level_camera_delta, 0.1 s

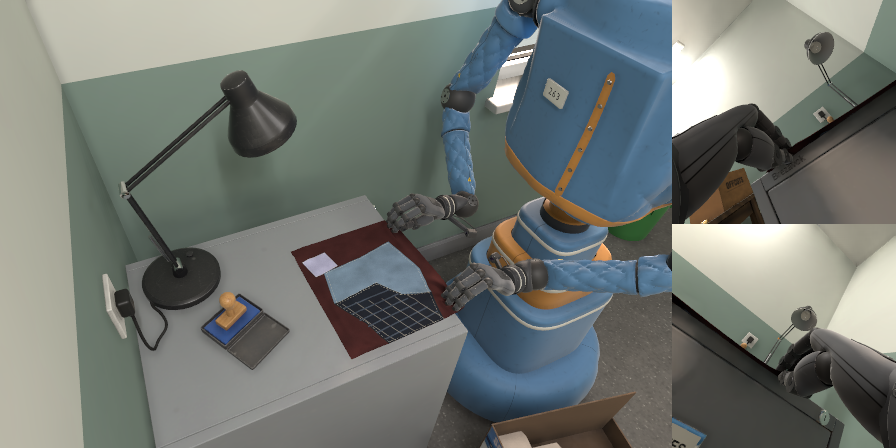R 156 822 836, -82 43 -37, -38 -90 -18, 0, tips 16 50 120, 24 57 123, 6 59 124, -13 52 120. L 251 817 623, -83 42 -37, 39 91 17, 0, tips 15 -43 124, 24 -51 125, 6 -51 126, -13 -47 121. Camera 824, 0 69 72, 100 -1 0

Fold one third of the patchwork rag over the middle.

R499499499t506525485i499484493m500489495r500501500 L499500500t507461478i498525487m500516491r500500500
